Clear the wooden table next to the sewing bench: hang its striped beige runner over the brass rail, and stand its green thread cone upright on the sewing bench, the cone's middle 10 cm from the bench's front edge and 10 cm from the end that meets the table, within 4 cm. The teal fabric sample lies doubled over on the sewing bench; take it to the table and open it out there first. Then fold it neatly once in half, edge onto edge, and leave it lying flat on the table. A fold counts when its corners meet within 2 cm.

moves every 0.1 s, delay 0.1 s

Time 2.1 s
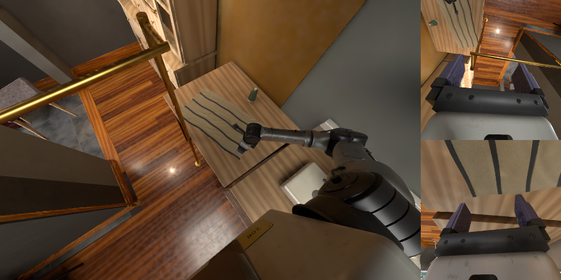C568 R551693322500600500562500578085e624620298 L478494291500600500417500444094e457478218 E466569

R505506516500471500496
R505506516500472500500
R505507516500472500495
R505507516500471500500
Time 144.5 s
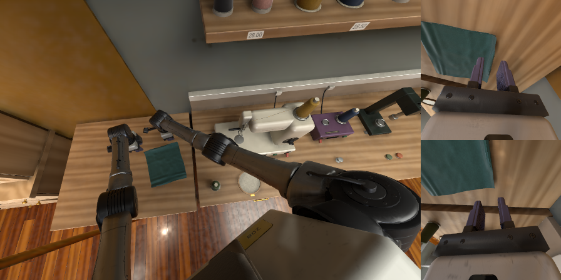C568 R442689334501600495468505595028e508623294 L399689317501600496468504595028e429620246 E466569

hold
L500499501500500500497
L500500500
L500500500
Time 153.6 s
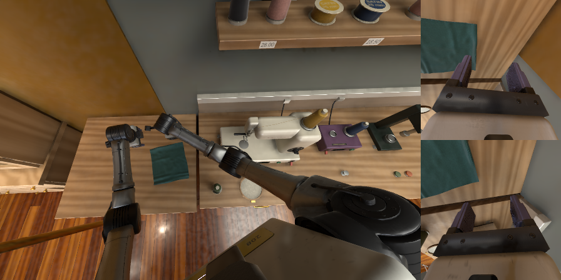C567 R454672340494596529481471594070e526636285 L409672331495596529481470594070e427635237 E473568

E630479
E648475
E660473
E666472
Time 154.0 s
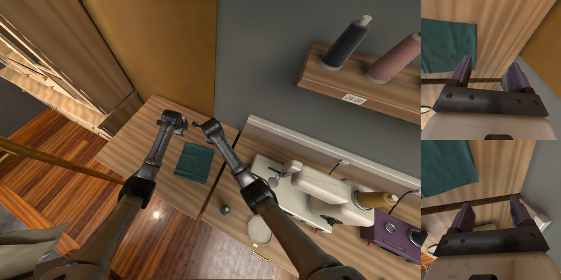C562 R514673348510596527534471590070e547637263 L471673364511596527534470589070e437636275 E505562

E664473
E655474
E638477
E616481
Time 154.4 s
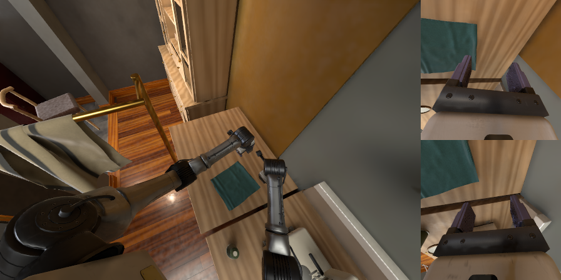C555 R582675311525596514584471546070e552639225 L560675351526596514584470546070e476637305 E546555

E590485
E559490
hold
hold
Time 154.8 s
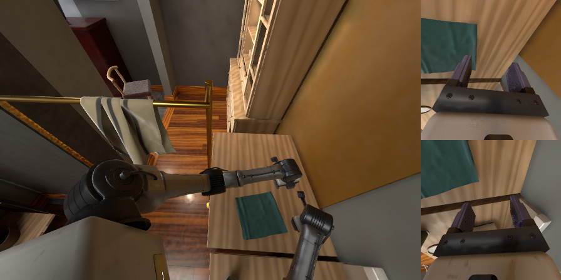C552 R604676274529596504595471512070e544640206 L598676320529596503595470512070e504638308 E567552

hold
hold
hold
hold
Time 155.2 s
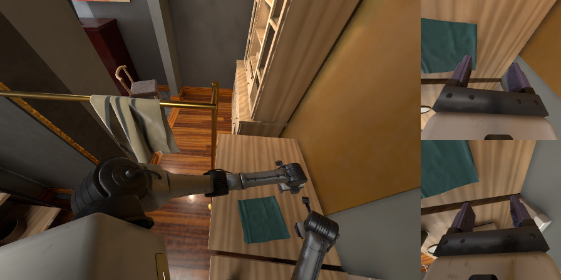C551 R605676272529596503595471510070e543640205 L601676317529596502595470509070e506638308 E569552

hold
hold
hold
hold
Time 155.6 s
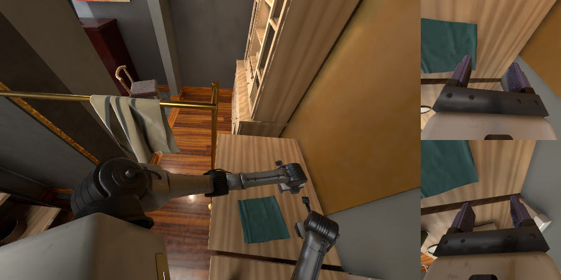C551 R605676271529596503595471510070e543640205 L601676317529596502595470509070e506638308 E569552

hold
hold
hold
hold
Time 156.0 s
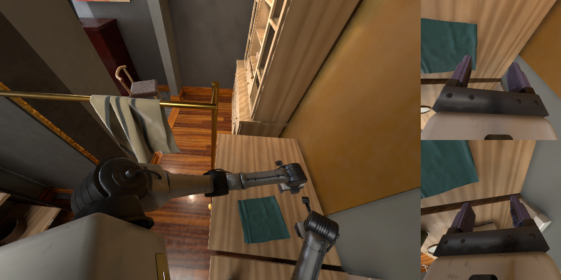C551 R605676271529596503595471510070e543640205 L601676317529596502595470509070e506638308 E569552

done
